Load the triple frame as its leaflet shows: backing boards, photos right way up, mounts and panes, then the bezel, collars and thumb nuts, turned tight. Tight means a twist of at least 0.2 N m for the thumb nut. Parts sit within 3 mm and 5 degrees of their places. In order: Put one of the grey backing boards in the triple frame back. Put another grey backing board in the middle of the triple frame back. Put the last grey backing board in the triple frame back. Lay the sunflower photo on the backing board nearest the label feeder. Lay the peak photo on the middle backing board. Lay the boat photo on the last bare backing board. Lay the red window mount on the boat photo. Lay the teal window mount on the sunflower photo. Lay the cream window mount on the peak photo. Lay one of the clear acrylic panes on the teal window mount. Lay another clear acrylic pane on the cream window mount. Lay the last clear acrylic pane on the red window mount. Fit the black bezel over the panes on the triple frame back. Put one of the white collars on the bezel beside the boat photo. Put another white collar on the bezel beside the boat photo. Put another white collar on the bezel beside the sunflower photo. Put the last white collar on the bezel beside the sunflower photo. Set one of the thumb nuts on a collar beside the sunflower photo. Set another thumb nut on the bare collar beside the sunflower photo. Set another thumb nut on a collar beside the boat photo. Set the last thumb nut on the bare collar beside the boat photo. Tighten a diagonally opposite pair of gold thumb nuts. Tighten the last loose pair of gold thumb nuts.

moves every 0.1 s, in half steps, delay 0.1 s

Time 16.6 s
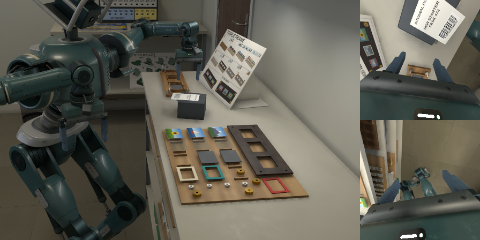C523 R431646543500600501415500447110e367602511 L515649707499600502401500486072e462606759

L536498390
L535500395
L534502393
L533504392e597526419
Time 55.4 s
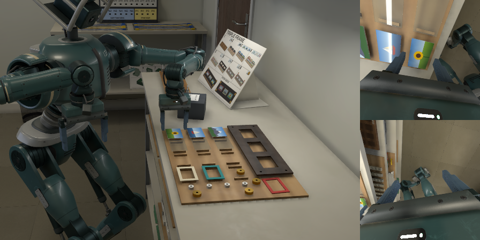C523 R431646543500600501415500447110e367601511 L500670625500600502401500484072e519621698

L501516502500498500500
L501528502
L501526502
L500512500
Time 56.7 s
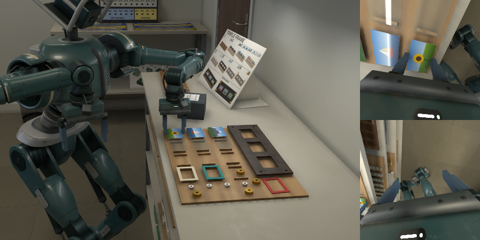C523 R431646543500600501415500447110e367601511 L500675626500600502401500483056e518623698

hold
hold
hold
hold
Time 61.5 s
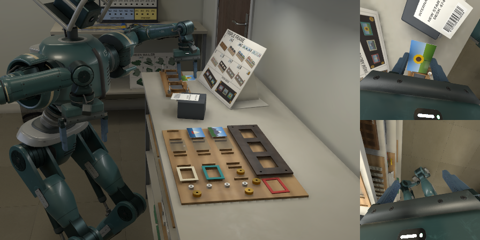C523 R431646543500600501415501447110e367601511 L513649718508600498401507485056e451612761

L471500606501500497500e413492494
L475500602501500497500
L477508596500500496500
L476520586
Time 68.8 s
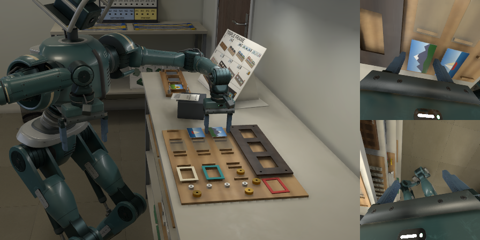C523 R431646543500600501415500447110e367602511 L541675632500600502401500483072e517625703

hold
hold
hold
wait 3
L499470503
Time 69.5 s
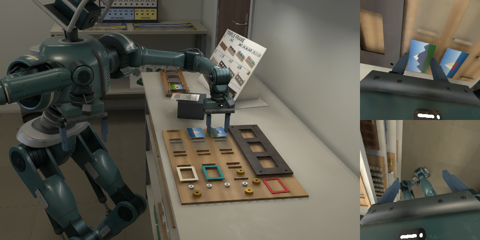C523 R431646543500600501415500447110e367602511 L541675632500600502401500483056e517625703

L498436505
L495414516
L488410533
L480420560
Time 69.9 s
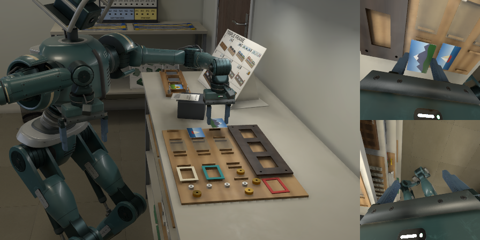C523 R431646543500600501415500447110e367602511 L541664633500600502401500483056e517621704

L472434583500500500500
L470460596499500498500
L471478602499502498500
L471490606
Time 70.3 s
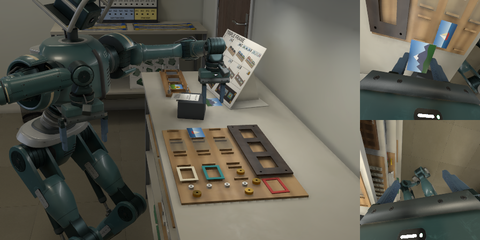C523 R431646543500600501415501447110e367602511 L536650649501600501401501483056e512616718

L471494606500500500500
L469496607499500498500
L467498608
L465502609499500498500
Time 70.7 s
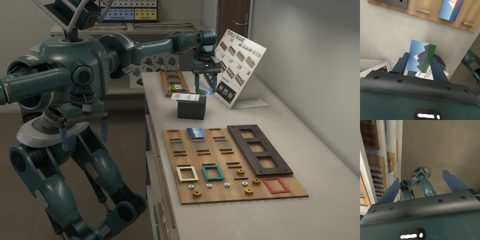C523 R431646543500600501415501447110e367602511 L530649671503600500401503484056e498615738

L466502607
L466500607501500497500
L466500607
L466500607499502498500
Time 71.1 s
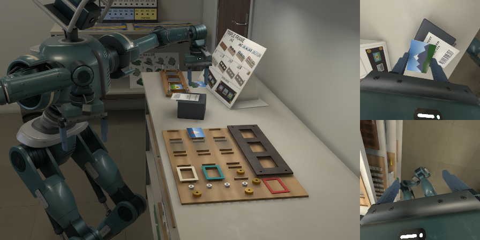C523 R431646543500600501415501447110e367602511 L523649694504600500401504484056e477612754

L468498606
L470500605499500498500e401504519
L472502604501500497500e406508512
L472502605e414506505
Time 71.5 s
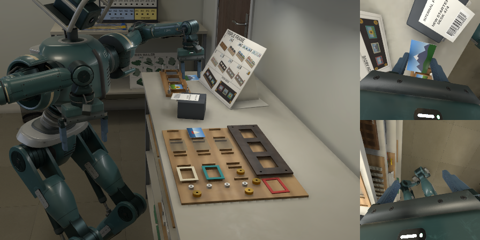C523 R431646543500600501415501447110e367602511 L517649716506600499401505485056e453611761

L470500605501500497500
L471498606499500498500
L471498606
L469500607499500498500e446508493
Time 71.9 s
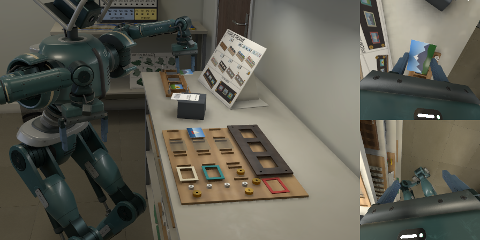C523 R431646543500600501415500447110e367601511 L511649738508600498401507485056e436612761

L464500607501500497500e452510491
L464500607501500497500e460510492
L465500605501502497500e474504494
L470510593e479504495
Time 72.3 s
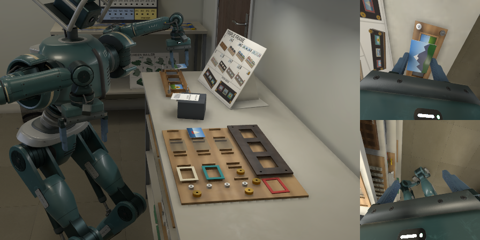C523 R431646543500600501415501447110e367602511 L504649761509600497402509485056e426614760

L475522581501500497500e486508496
L483536561e492512498
Re502502499 L487548548e495516498
L491558530e497520499
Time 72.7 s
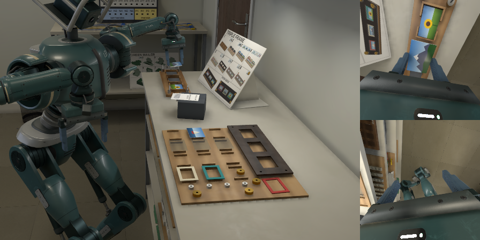C523 R431646543500600501415501447110e367602511 L499653778511599496402510486056e423615759

Re500498500 L495564516
L499558507
L502546504
L501528502
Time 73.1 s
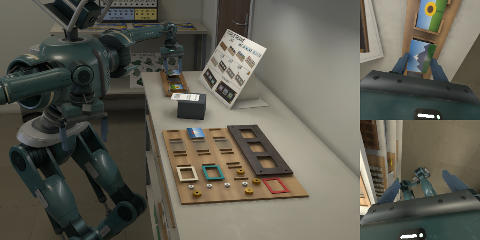C523 R431646543500600501415501447110e367602511 L498665783511599497402510486056e421619758

hold
hold
hold
L502504499
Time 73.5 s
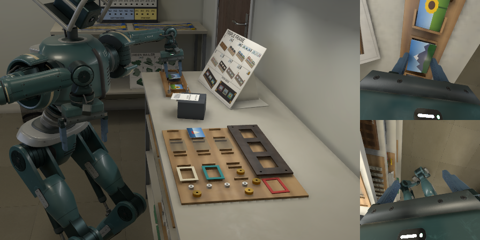C523 R431646543500600501415500447110e367602511 L498669783511599497402511486056e421620758

L504508498500502500500
L502510499
L501510502
L499508503503500501500e499510498
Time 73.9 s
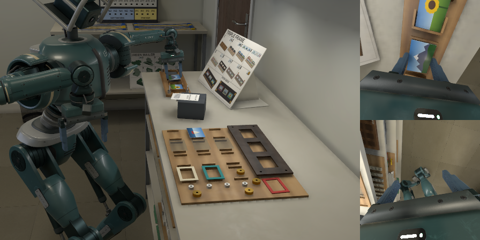C523 R431646543500600501415500447110e367602511 L498671783511599497401510486056e422620758

L499506503506500503500
L498506501509498509500
L497508499508500514500
L497512499503500514500
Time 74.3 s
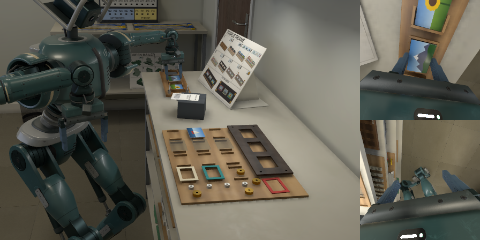C523 R431646543500600501415500447110e367601511 L498672783507600502401507486056e422621758

L497516499500500513500
hold
hold
L498502501
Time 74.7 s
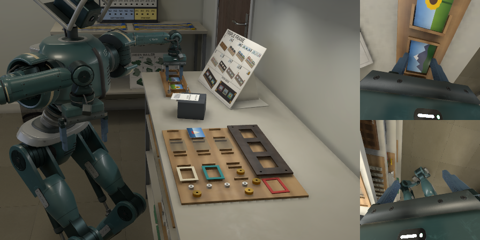C523 R431646543500600501415500447110e367601511 L498674783500600502401500486056e426619760

hold
L498500501498500501515
L498500501498500501508
hold
hold
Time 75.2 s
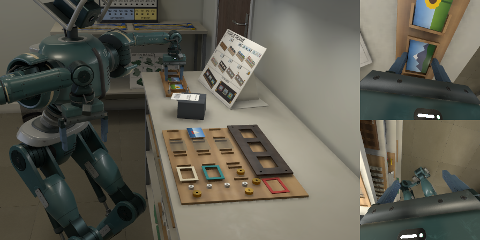C523 R431646543500600501415500447110e367601511 L498674783499600502401500486064e426619760

L500496500
L501470497
L502440495
L503416480e501476502
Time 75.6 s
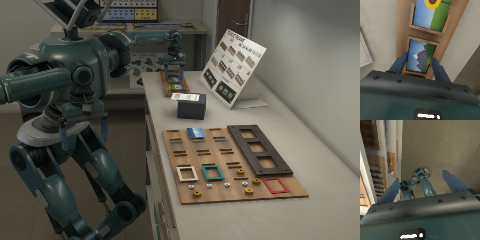C523 R431646543500600501415500447110e367601511 L498672783500600501401500486064e426618760

L508408464500500500508e504480503
L515418440e504464500
L522436418e504454500
L527464402
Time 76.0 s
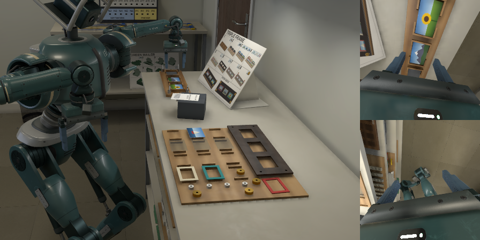C523 R431646543500600501415500447110e367602511 L499654776500600502401500486072e426612760

L530484395
L530498395
L533502396
L532502399
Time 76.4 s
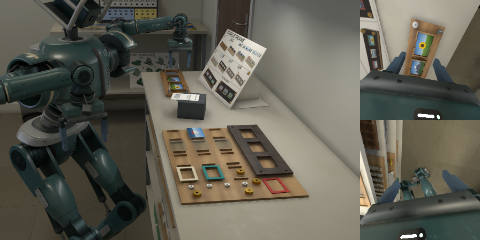C523 R431646543500600501415500447110e367601511 L505649755500600502401500486072e431607760

L529502398500498500500e551480502
L528500395e559478500
L529498394e571494501
L530496395
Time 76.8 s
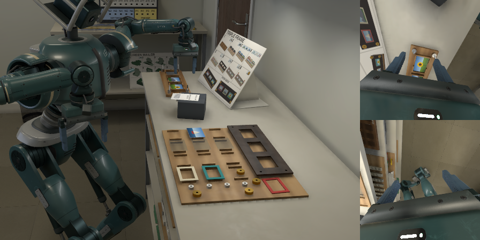C523 R431646543500600501415500447110e367602511 L511650733499600503401500485072e442604761

L528498395
L521500391
L518500389
L518502389
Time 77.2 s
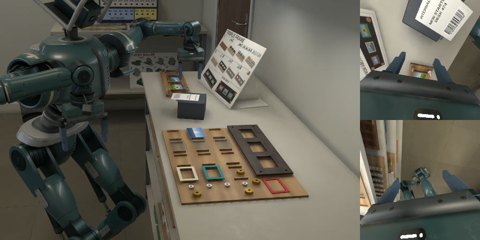C523 R431646543500600501415500447110e367601511 L516649710499600503401500485072e460605759

L519504388497498499500
L517504391
L511502394
L504498393500500500500
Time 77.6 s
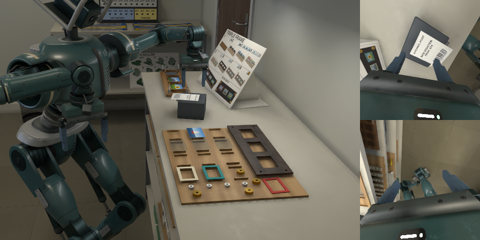C523 R431646543500600501415500447110e367601511 L519650687500600502401500484072e482611750

L500496394
L501496388e590522409
L504500384e580510400
L507500385e570498401
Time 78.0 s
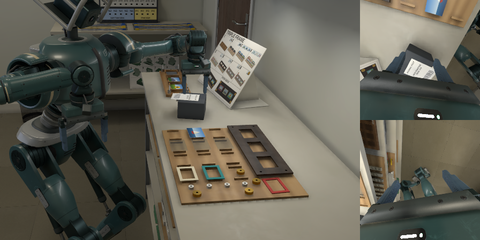C523 R431646543500600501415500447110e367602511 L520649664499600502401500484072e503617733

L506504388498498501500e556478406
L503518392e544476413
L499538401
L496568425499500498500
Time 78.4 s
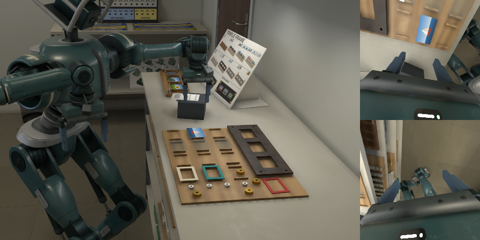C523 R431646543500600501415500447110e367602511 L520651640499600502401499483072e515615712

L498588454
L500582479
L501564493
L500534500
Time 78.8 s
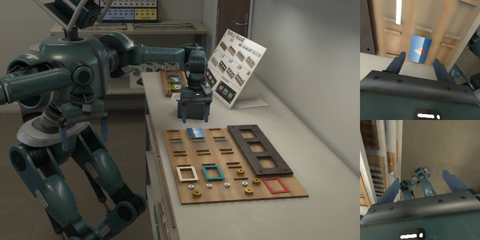C523 R431646543500600501415500447110e367602511 L520666629500600502401500483072e518620703

hold
hold
L500500500
L500502500
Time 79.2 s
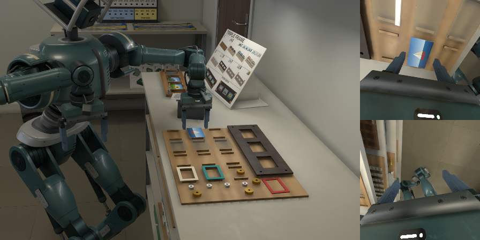C523 R431646543500600501415500447110e367602511 L520670629500600502401500483072e517622704

L504516498
L506530499
L504528500
L503514501
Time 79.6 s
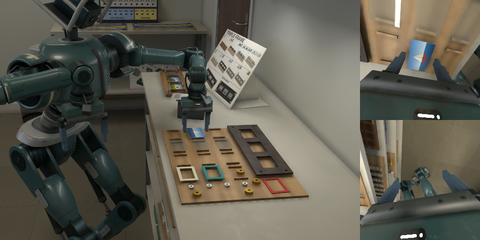C523 R431646543500600501415500447110e367602511 L520674629500600502401500483072e517623703

L502504499
hold
hold
L500500500500500500475
hold
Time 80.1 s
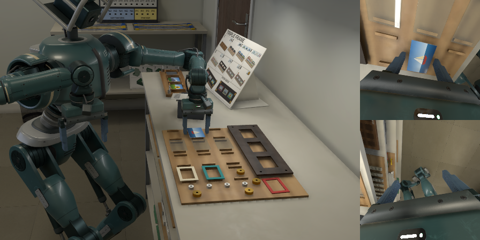C523 R431646543500600501415500447110e367602511 L521675628500600502401500483072e517624704

hold
hold
hold
hold
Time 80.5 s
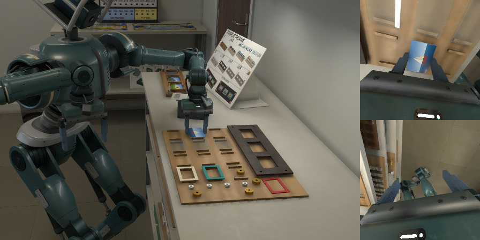C523 R431646543500600501415500447110e367602511 L521675628500600502401500483056e517624704

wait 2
L499468503
L498436505
L500410518
L501402536
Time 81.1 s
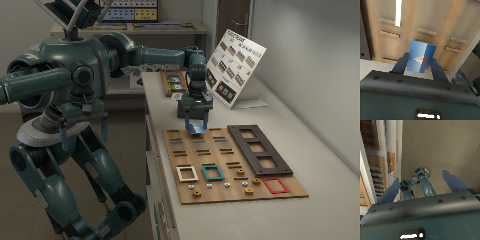C523 R431646543500600501415500447110e367602511 L521669629500600501401500483056e517622704

L497412563
L494434587
L498462606499502498500
L499486612
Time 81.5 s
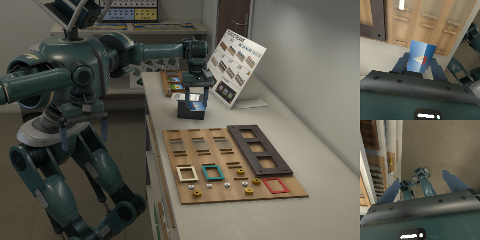C523 R431646543500600501415501447110e367602511 L520651641500600501401500483056e514615714

L499498612
L498500607502500499500
L501500608501500497500
L502500610
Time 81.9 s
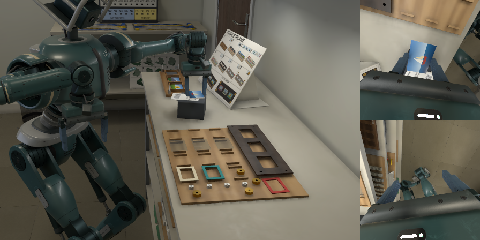C523 R431646543500600501415501447110e367602511 L520649664501600501401501484056e501614735

L498500615499500498500
L493498615
L489498615e392494560
L487500616501500497500e391500547
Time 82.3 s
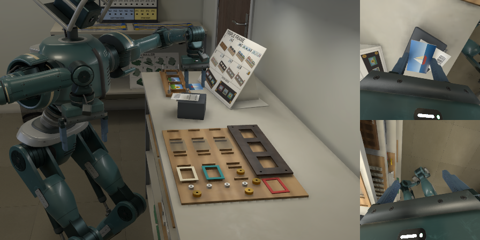C523 R431646543500600501415501447110e367602511 L520649688503600500401503484056e481612752

L481502612
L475502611501500497500
L474502609
L474502609499502498500
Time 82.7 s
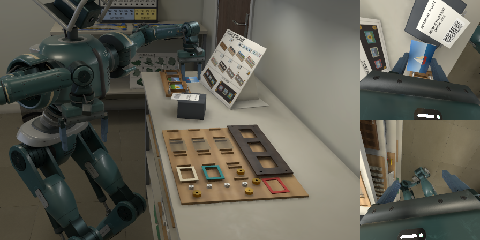C523 R431646543500600501415501447110e367602511 L517649712505600499401505484056e457612760

L476500608e413490503
L476498608499500498500e424486498
L477498610e436492495
L478498612501500497500e447504494
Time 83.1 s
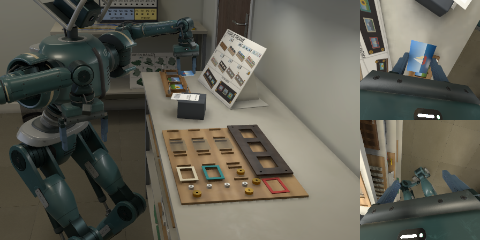C523 R431646543500600501415501447110e367601511 L512649734506600498401506485056e439610761

L478500612e459508495
L475502611
L473502607501500497500
L471502606
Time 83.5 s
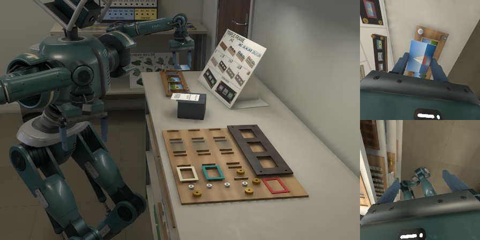C523 R431646543500600501415501447110e367601511 L508649758507600498401507485056e430611760

L472500605501502497500
L473500607e503504501
L474500609499500498500
L473502610499500498500
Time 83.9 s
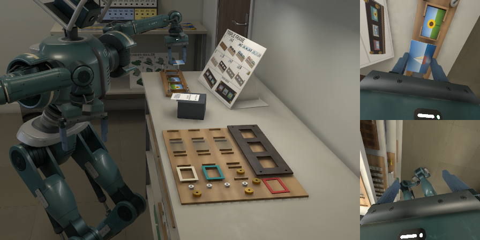C523 R431646543500600501415501447110e367602511 L502650781509600497401508486056e427611760

L475510602
L481522587501500497500
L486538567
L487550548502500499500
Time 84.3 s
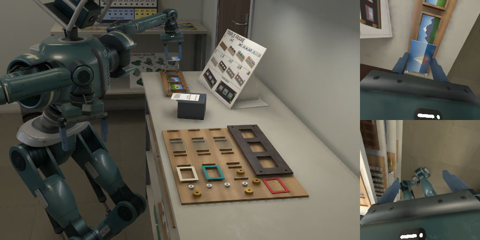C523 R431646543500600501415501447110e367602511 L497652802510599496402510486056e431611761

L490558532
L493562522
L499558512e504528500
L505550504e504526500
